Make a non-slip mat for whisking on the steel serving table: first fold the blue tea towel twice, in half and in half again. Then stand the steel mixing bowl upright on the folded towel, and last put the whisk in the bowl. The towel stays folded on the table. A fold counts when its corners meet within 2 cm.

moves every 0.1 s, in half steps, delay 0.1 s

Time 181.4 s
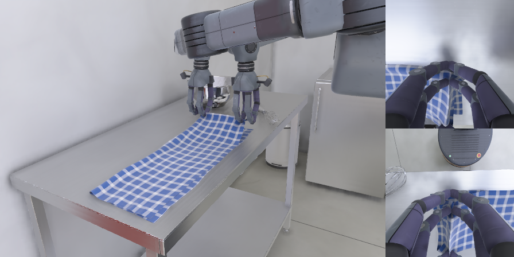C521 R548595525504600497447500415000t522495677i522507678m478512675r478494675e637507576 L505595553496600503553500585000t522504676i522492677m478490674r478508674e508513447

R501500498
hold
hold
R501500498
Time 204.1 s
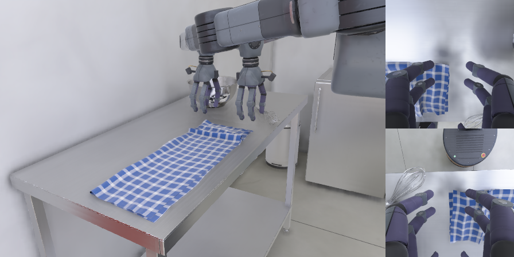C521 R554592534505600499447502415069t522456676i522544676m478545676r478456676e646504575 L511592563497600504553498585070t522544676i522456676m478455676r478545676e516511455

hold
hold
R496502491t500491500i500508500m500508500r500492500 L496502491t500509500i500491500m500492500r500508500
R491502480t500483500i500517500m500516500r500483500 L490504482t500517500i500483500m500484500r500517500
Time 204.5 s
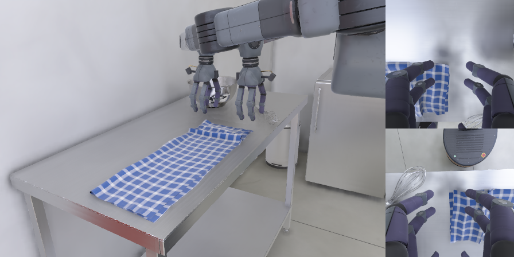C521 R554592534505600498447501415073t522454676i522546676m478546676r478454676e646504575 L511592562497600504553498585074t522547676i522454676m478454676r478546676e515511454

R487502478t500482500i500518500m500518500r500482500 L487504478t500523500i500476500m500477500r500523500
R487504478 L489504479
R489506479 L489504479499500502500m500490500r500510500
R488504481498500499500 L491504480
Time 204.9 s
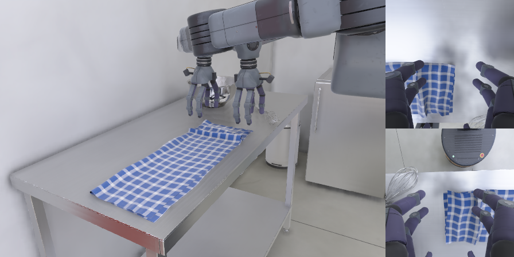C521 R551593529505600499447502415108t522436676i522563676m478564676r478437676e641505575 L508593558496600504553499585119t522569676i522431676m478432676r478568676e511512450

R488502481 L490504482
R489504479 L489504479
R489504479 L487504478
R487504478 L489504479
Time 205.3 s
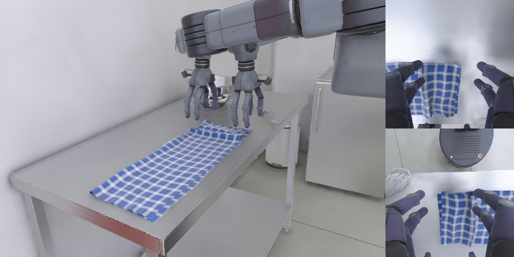C521 R549594525506600498447501415109t522436676i522564676m478564676r478437676e637506576 L506594554496600504553499585120t522569676i522430676m478431676r478570676e508512447

R488504481500502500500 L491504480502500501500
R489504479 L489504479
R489504479e477498500 L489504479
R489504479498500499500 L489504479
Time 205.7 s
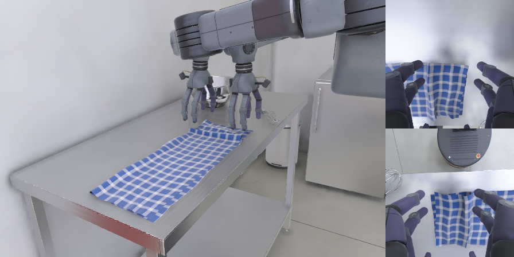C521 R546595520506600498446502416109t522436676i522564676m478564676r478437676e631508575 L503595549495600505553498585120t522569676i522430676m478431676r478570676e503513441

R488504481 L491506480
R490508482 L490508482
R492514483 L493514484499500502500
R492520486 L492520486
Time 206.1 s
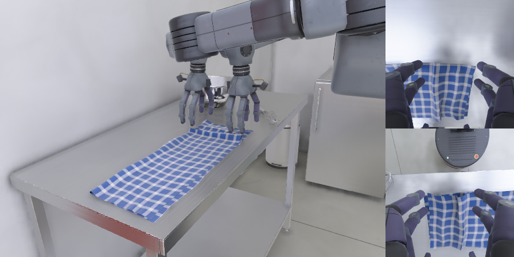C521 R544597517507600497446501416109t522436676i522564676m478564676r478437676e627508575 L501597546495600505553498585120t522569676i522430676m478431676r478570676e501513438

R495528492 L495528492
R499532497 L498532499
R500532500 L502532501
R500528500 L501528498
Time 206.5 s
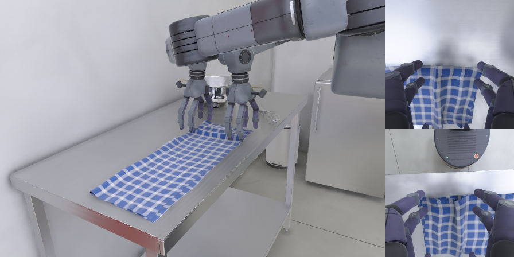C521 R543604515507600497446501416109t522436676i522564676m478564676r478437676e624512574 L500604544495600504553499585120t522569676i522430676m478431676r478570676e501516437

R501516498 L501516498
hold
hold
hold
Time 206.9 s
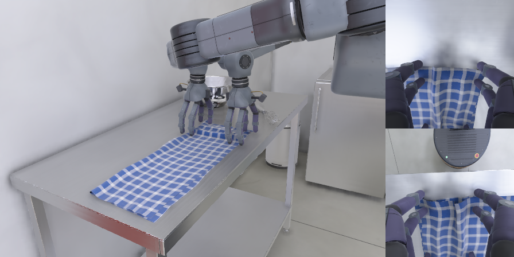C521 R543606515507600497446501416109t522436676i522564676m478564676r478437676e624512574 L500606544494600505553499585120t522569676i522430676m478431676r478570676e502517437

L500500500
R500502500 L499504502
R500506500 L500508500
R500508500 L498508499
R502508501 L498510499
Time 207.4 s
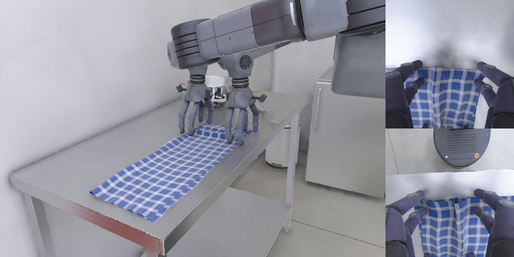C521 R543606515506600497446501416109t522436676i522564676m478564676r478437676e624513574 L500606544494600505553499585120t522569676i522430676m478430676r478570676e502517438

R502508501
hold
hold
Rt500498500i500503500m500503501r500497501 Lt500502500i500499500m500499501r500501500
R501508503r500496501
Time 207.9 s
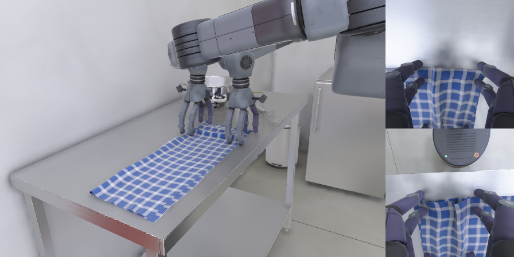C521 R543607515505600497446500416109t522436676i522564676m478564676r478436676e624513574 L500606544494600504553499585120t522569676i522430676m478430676r478570676e502517438

Rt500496500i500505500m500505501r500494501 Lt500503500i500497500m500497501r500503500
R501508505m500505500r500495500 L500508500m500497500r500503500
R503508507t500495500i500505500m500507500r500494500 L501508503t500503500i500497500m500496500r500504500
R503508507 L501510503t500502500r500504500
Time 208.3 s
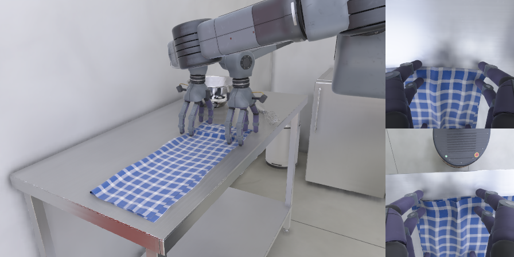C521 R543606515505600497446500416117t522432676i522568676m478569676r478431676e624513574 L500606544494600504553500585125t522572676i522428676m478427676r478572676e502517438

R503508507t500495500i500504500m500507500r500492499 L502508504t500503500i500497500m500496500r500504500
R503508507t500497500m500507500r500492499 Lr500503500
R504508505t500496500i500504500m500508499r500490499 L501508503t500502500i500497500m500497500r500504500
R504506505m500507499r500493499 L501510503m500498500
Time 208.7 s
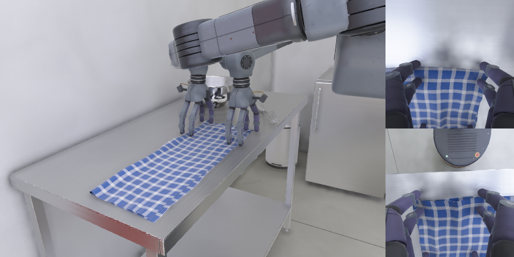C521 R544607517505600497446500416126t522427676i522572676m478574676r478425676e626512574 L501607545494600504553499585131t522576676i522425676m478423676r478577676e503517439

R504506505t500496500i500505500m500508499r500493499 Lt500502500i500497500m500497500r500504500
R504508505m500507499 L501508503t500502500
R504506505t500496500i500505500m500508499r500494499 Lt500503500i500497500m500496500r500505500
R504506505m500506499 L502510504r500506499
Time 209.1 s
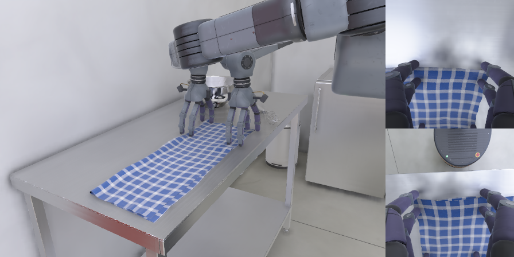C521 R544607518505600497446500416136t522422676i522578676m478581676r478418675e627512574 L501606545495600504553499585137t522578676i522422676m478421676r478578676e503517439

R502506504m500504499
R502506504r500499500
Rm500501500 L500510500
Rm500499500r500500501
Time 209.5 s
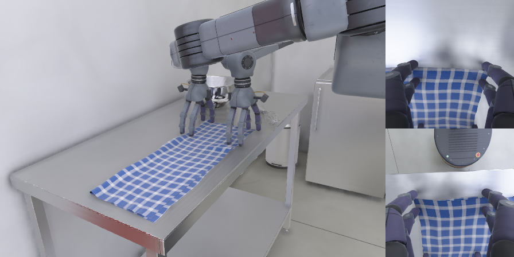C521 R545607518506600497446500416142t522419676i522581676m478585675r478416675e628512575 L501607546495600504553499585141t522580676i522420676m478418676r478581676e504518440

Rm500498501r500500501 Lm500499500
Rm500497501r500501501
Rm500497501r500502500 Lm500501500r500502499
R502496504t500507500i500493500m500489501r500508500 L501498503t500491500i500508500m500508500r500493500
R503476507t500511500i500489500m500486501r500512500 L502480504500500500500t500488500i500511500m500512500r500488500
